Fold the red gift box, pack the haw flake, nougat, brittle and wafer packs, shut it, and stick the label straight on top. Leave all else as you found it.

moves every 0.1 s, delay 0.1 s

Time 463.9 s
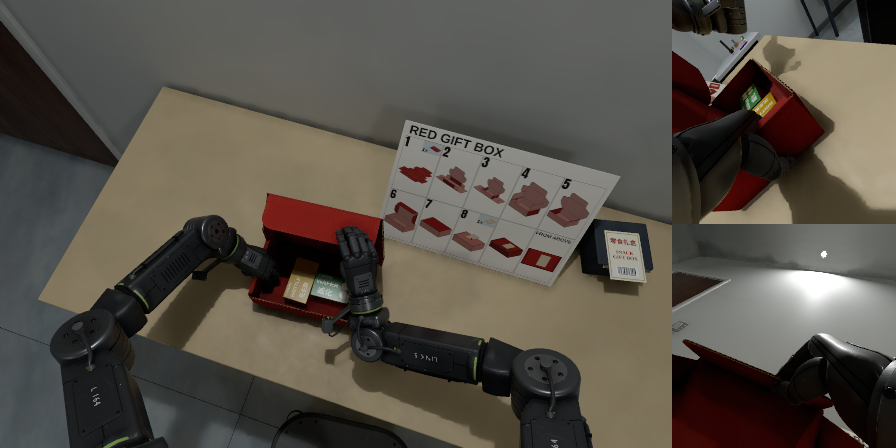C567 R504699326470513594502401515000t512532604i515542605m503544605r489545604l476544593e579685255 L459753321500600500405500531004t512468604i516452604m503452603r489453603l477452591e410678271

R502510502e491514493
R502508501503499500500i499488495 Li497516493r500503499
hold
hold
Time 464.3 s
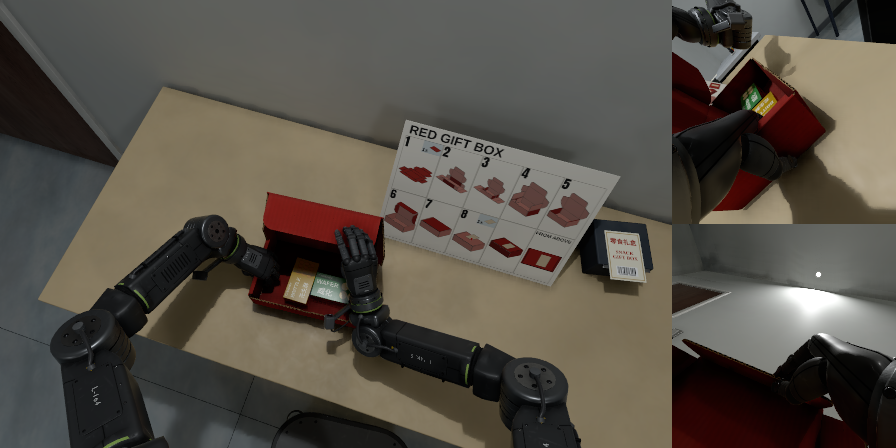C567 R504700327470505595500400505000t513532604i516542605m502545605r488545604l476544593e577688254 L459753321500600500405500531004t514468604i518452604m504452603r489452603l477452591e410678271

R502504500498500502500i501486494m502490496r502492497 Li499518491
Li500519490r501502500
R501503500497500502500t503515494i501493497m501495497r501496498l500498499
R501502499495500502500t499500500i497500500m499500500r499500500l499500500e502504495 Li498517491r500501500
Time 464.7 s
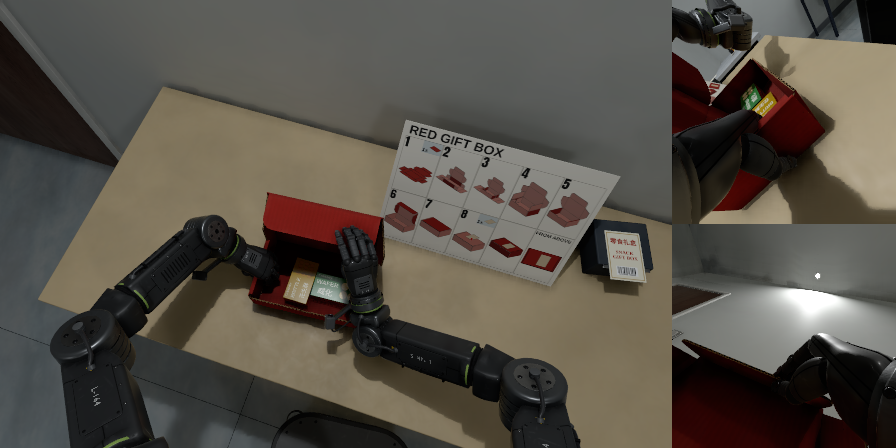C567 R504700327470505595500400505000t513531604i518541605m503544605r489546604l477544593e577688254 L459753321500600500405500531004t513468604i518452604m504452603r489452603l477452591e410678271

R500501499494500502500t499499500i496501500m499501500r499501500l499501500e504505493
R501499498494500502500t500499500i498501500m499502500r500501500l499502500e505506492 Lr500500499
R501495497491500503500t500498500i498501500m500502500r501501499l500502500e508506491 Li495515493
R501490494486499504500i499504500m500503499r500503500l502500499e513507487
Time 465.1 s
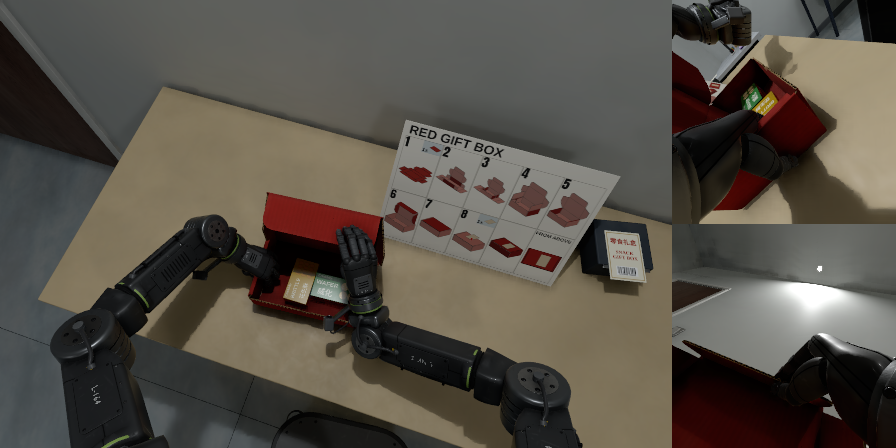C567 R504700326470511595502401512003t512529604i515544606m502547605r488548604l476547593e579690252 L460753321500600500405500530004t515468604i521452604m504452603r489452603l477452591e410678271

R500485492482499505500t500492500i499513500m500509500r500511499l500510499e516506486 Lr501503499
R501481491481498506500t500487500i500520498m501512500r501511498l498516499 Li499519491r501502500
R502479491480497507500t500483500i501525495m501517500r501513498l499520499
R503477490481497507500t500482500i503526494m501514500r501512499l500520499
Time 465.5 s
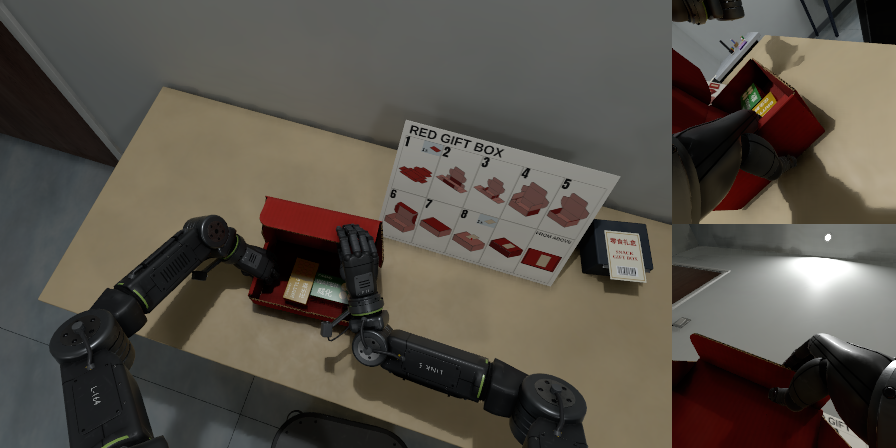C567 R504695324467529590508406533030t512517604i514562604m503559605r489560602l476562592e585691248 L459753321500600500405500531004t514468604i517451604m504452603r490452603l477452591e410678271

R504476484483496507500t500481500i502519499m501514500r501516500l500517499
R507476476488495506500t501483500i503510502m500517500r501515500l501514497
R513479470491494505500t501490500i502502504r500514500
R519484467492493504500t500496500i501501502e533488485
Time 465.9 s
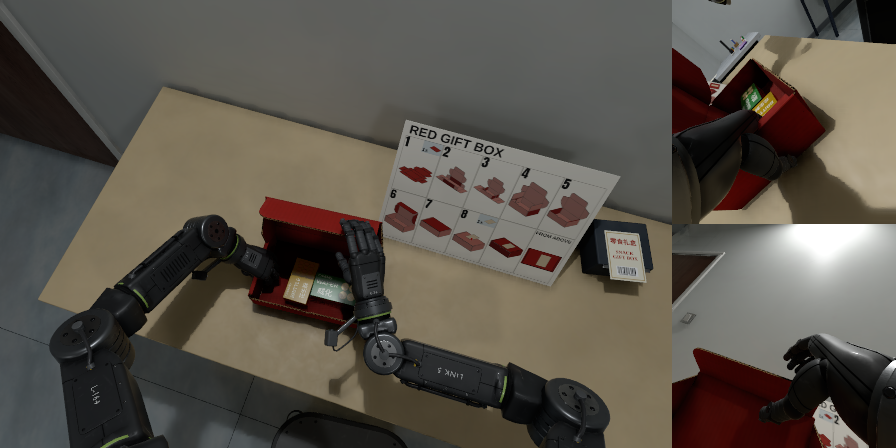C567 R505688317460541582512414549070t513497605i517581604m503579606r490578603l477581589e592688245 L459753321500600500405500531004t514468604i518451604m504452603r490452603l477452591e410678271

R526492470492493504500m500503500e538485482
R532499475490493503500e540481479
R536505480489493503500e541479475
R538508483487494503500
